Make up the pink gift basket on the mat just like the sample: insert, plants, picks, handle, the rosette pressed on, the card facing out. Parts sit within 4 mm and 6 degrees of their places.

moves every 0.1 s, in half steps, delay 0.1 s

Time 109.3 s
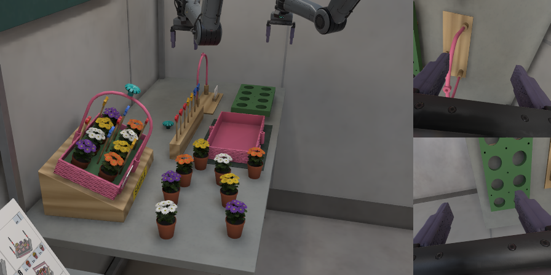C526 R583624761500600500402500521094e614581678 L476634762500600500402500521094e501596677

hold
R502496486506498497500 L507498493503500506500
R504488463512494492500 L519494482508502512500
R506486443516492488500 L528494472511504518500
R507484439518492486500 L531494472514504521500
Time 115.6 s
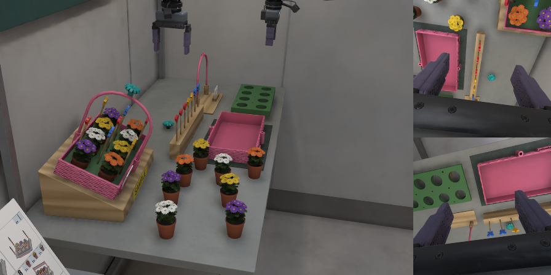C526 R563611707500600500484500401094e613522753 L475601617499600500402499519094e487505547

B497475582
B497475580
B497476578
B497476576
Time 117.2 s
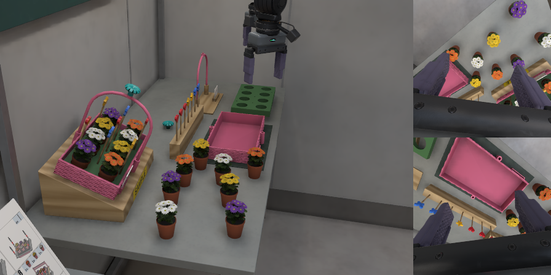C526 R547611682500600500555500416094e554522751 L542601556499600500415499448094e595505513

B500498508
hold
hold
hold
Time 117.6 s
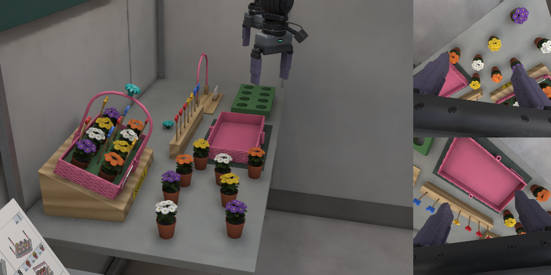C526 R546611681500600500556500417094e553522751 L544601555499600500416499446094e597505513

hold
hold
R500502500 L500504500
R500512500e500512500 L500512500e500512500
R500526500e500526500 L500524500e500526500
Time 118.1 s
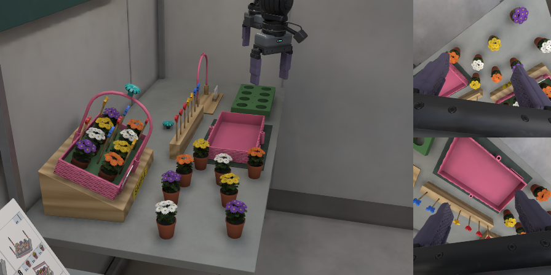C526 R546612681500600500556500417094e553523751 L544602555499600500416499446094e597506513

R500536500e500536500 L500536500e500536500
R500544500e500542500 L500544500e497540500
R500546500e500542500 L500546500e497538500
R500544500e500542500 L500544500e500538500
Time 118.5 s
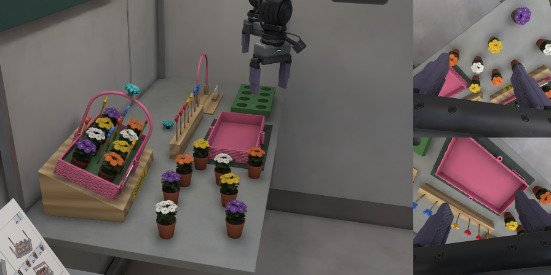C526 R546621681500600500556500417094e553532751 L544611555500600500416500446094e596514513

R500544500e500544500 L500544500e500544500
R501542499e500544500 L501542501e500544500
R500540500e500542500 L500540500e500540500
R500540500e500540500 L500540500e500540500
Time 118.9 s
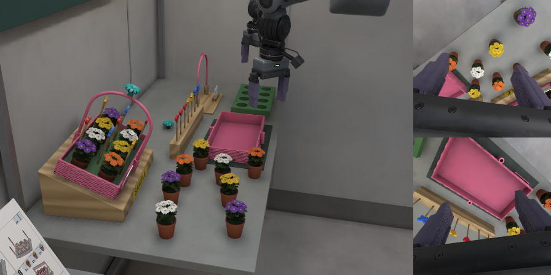C526 R546630681500600500556500417094e553542751 L544620556500600500416500446094e596523513

R500540500e500540500 L500540500e500540500
R500540500e500540500 L500538500e500540500
R500538500e500538500 L500538500e500540500
R500536500e500536500 L500536500e500538500
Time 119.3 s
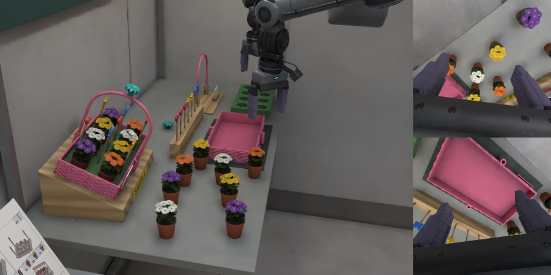C526 R546639681500600500556500417094e553550751 L544629556500600500416500446094e596532513

R500532500e500534500 L500534500e500534500
R500532500e500532500 L500532500e501532501
R500536500e500536500 L500534500e503538500
R500532500e500536500 L500532500e503540500
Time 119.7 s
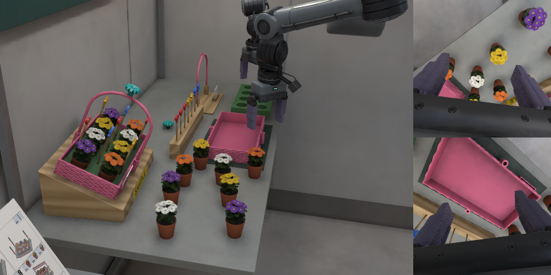C526 R546647681500600500556500417094e553558751 L544637556499600500416499446094e596540513

R500520500e499526501 L500522500e503530500
hold
R500502500
hold
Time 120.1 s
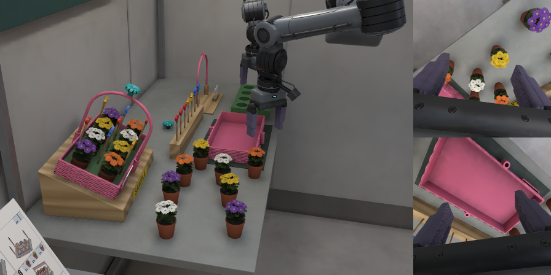C526 R547650681500600500556500417094e553561751 L544641556500600500416500446094e597544513

hold
hold
hold
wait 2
R504510534e510480525
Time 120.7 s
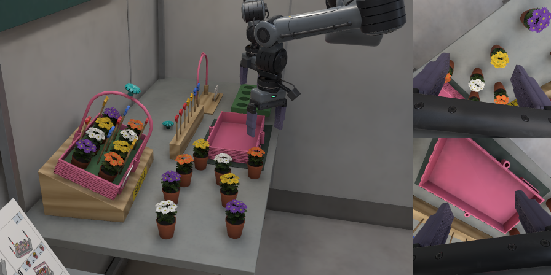C526 R547651681500600500556500417094e553562751 L544641555500600500416500446094e597544513

R510520569e522462553
R516524593e534462569
R517528600e549486583
R517530603e559502587
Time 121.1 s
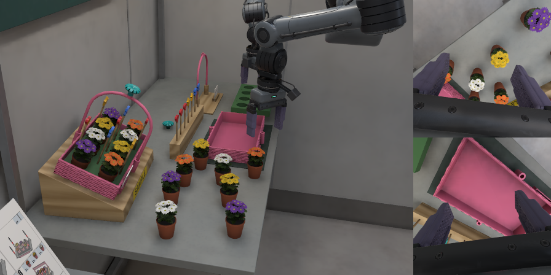C526 R549656700500600500556500417094e561555765 L544641556499600500416500446094e597544513

R516530604e569516585
R516530604
R519528604
R516528604
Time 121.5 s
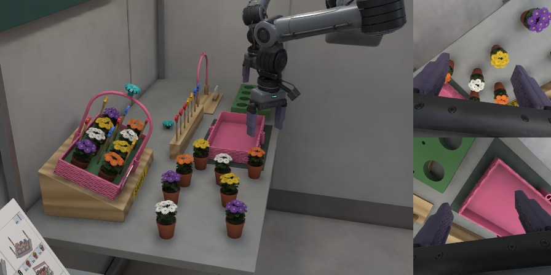C526 R553662722500600499556499417094e577558783 L544641556499600500416499446094e597544513

R516530604
R516530604e577498546
R516530604
R516530604
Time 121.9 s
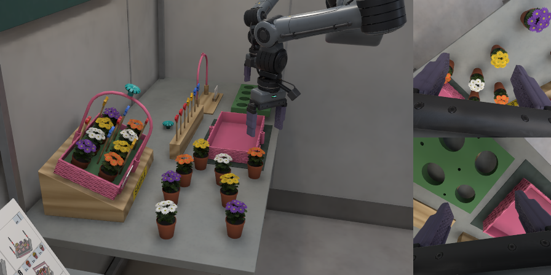C526 R557669746500600499557499417094e595559794 L544641555499600500416499446094e597544513

R519530604
R517530603e569512522
R514532597501498501500e559514516
R512532579
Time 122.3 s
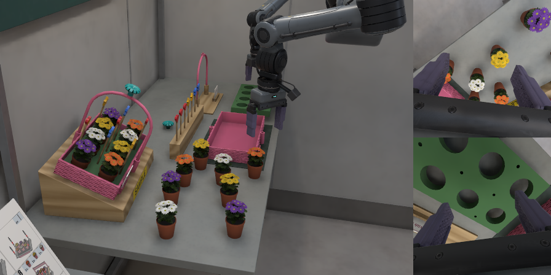C526 R561676768500600500557500418094e610561799 L544641556499600500416500446094e597544513

R508530556
R503518530
R502506510
hold
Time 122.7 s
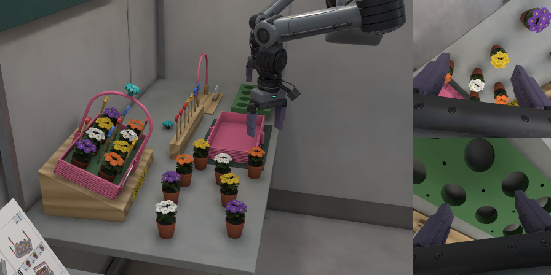C526 R562680776500600500557500418094e613562800 L544641555499600500416499446094e597544513

hold
hold
R500526497
R498552496501502499500
R500558494
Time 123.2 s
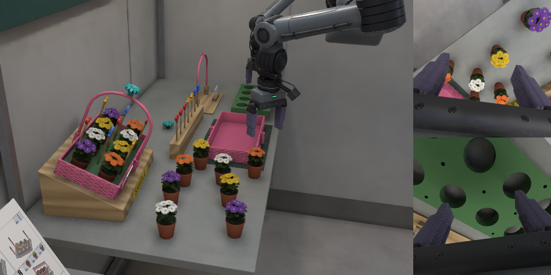C526 R562686776500600500557500418094e610565799 L544641556500600500416500446094e597544513

R498552496
R501546499
R500540500
R500536500
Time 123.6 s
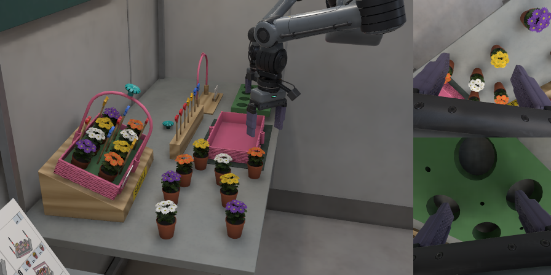C526 R562696775501600501556500417094e605570797 L544641555499600500416499446094e597544513

R500532500
R500520500e498516496
R500506500
hold
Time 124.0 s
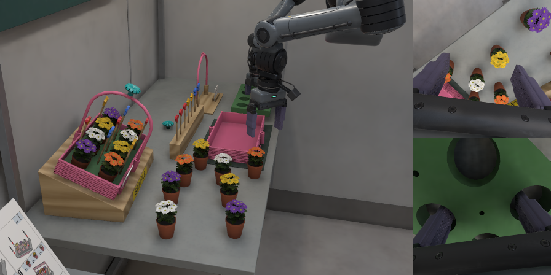C526 R562701775500600501556500417094e604573795 L544641555500600500416499446094e597544513

R500500500500500500460
R500500500500500500460
R500500500500500500460
hold
R500500500500500500460
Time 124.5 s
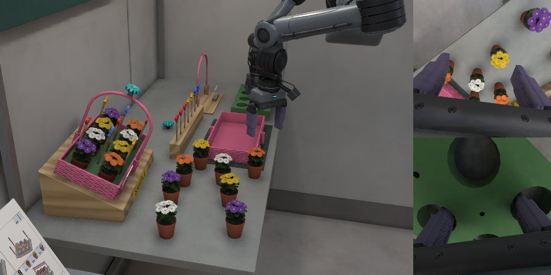C526 R562701775500600501557500417078e604573795 L544641556499600500416500446094e597544513

R500500500500500500460
R500496500500500500490
R500476500500500500490
R499452501500500500490
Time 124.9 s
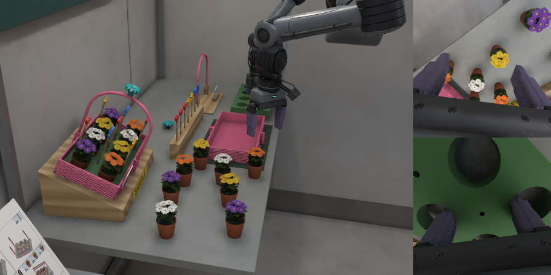C526 R562699775500600500557500418076e605572796 L544641555499600500416499446094e597544513

R499432501
R500430500
R501456499
hold
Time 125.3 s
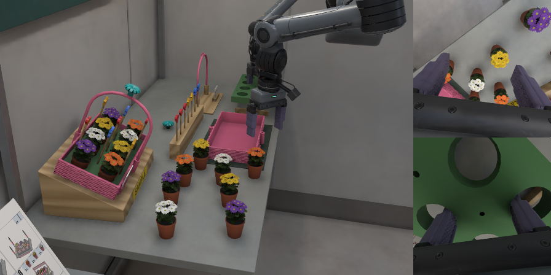C526 R562686775500600501557500418076e611566799 L544641556499600500416500446094e597544513

R499500499
hold
hold
hold
R491498468
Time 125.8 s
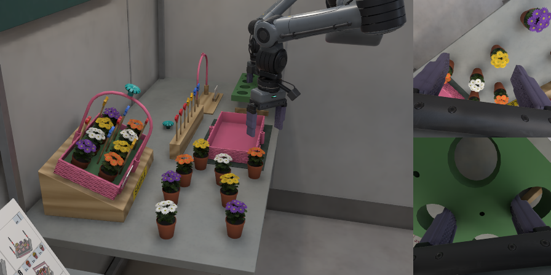C526 R562686775500600500557500418076e611566799 L544641555499600500416499446094e597544513

R481496431
R473496408501500501500e444510481
R473496399502500504500e435514473
R473494396e432516468
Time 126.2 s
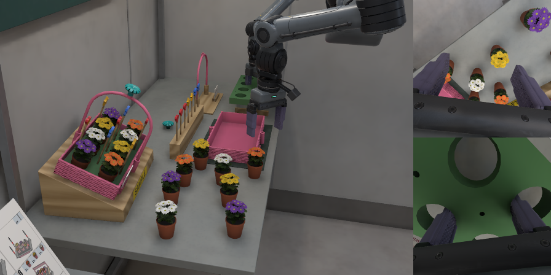C526 R557685760499600501556501417076e600569795 L544641555500600500416499446094e597544513

R473496396501498501500
R470496397501498501500
R471496395502500504500
R471496395e425522440
